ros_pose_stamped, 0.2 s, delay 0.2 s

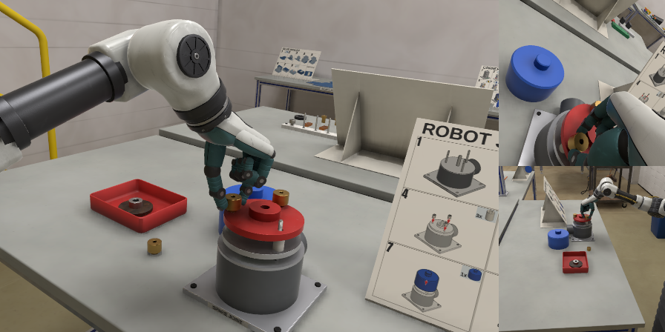R 495 -585 153, 0 0 -100, 97 -26 0, 9, tips 15 30 124, 15 64 126, 7 45 63, -10 43 56, -22 42 51. Base. Camera 80 -902 387, 77 54 -33, 60 -80 8
pose: {position: {x: 0.4951, y: -0.5854, z: 0.1529}, orientation: {x: -0.794, y: -0.608, z: 0.000, w: 0.001}}
gripper: {position: 0.0094}
thumb: {thumb_x: 0.0148, thumb_y: 0.0303, thumb_z: 0.1239}
index: {index_x: 0.0153, index_y: 0.0641, index_z: 0.1256}
middle: {middle_x: 0.0065, middle_y: 0.0453, middle_z: 0.0628}
ring: {ring_x: -0.0097, ring_y: 0.0428, ring_z: 0.0561}
little: {little_x: -0.0218, little_y: 0.0418, little_z: 0.0510}
base: {forward: 0.0000, left: 0.0000, turn_left: 0.000}

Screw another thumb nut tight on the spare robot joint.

pose: {position: {x: 0.4943, y: -0.5854, z: 0.1532}, orientation: {x: -0.794, y: -0.608, z: 0.001, w: 0.001}}
gripper: {position: 0.0192}
thumb: {thumb_x: 0.0146, thumb_y: 0.0237, thumb_z: 0.1240}
index: {index_x: 0.0149, index_y: 0.0714, index_z: 0.1253}
middle: {middle_x: 0.0065, middle_y: 0.0448, middle_z: 0.0673}
ring: {ring_x: -0.0097, ring_y: 0.0413, ring_z: 0.0591}
little: {little_x: -0.0218, little_y: 0.0413, little_z: 0.0531}
base: {forward: 0.0000, left: 0.0001, turn_left: 0.000}
